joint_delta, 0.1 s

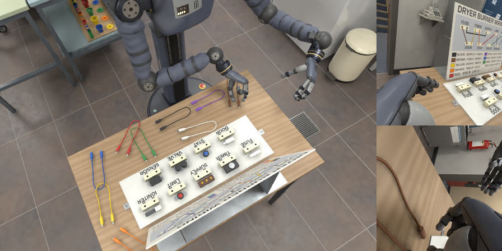R joints 19 8 -69 108 -25 -75 -2, 433 66 40, 61 -35 -71, 50 87 0, 15, tips 15 26 125, 15 69 126, 6 43 75, -10 40 66, -21 39 59. L joints 17 32 2 88 88 -74 -1, 539 236 140, -15 -79 -59, -96 25 -9, 96, tips 15 12 123, 21 -106 124, 4 -106 125, -13 -107 122, -28 -104 102. Torso joints 765. Camera 941 -442 1131, -42 20 -89, 51 86 -4

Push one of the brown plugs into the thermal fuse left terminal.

R499494496492497505501499t500500500i501499499m500500500r500500500l500500500
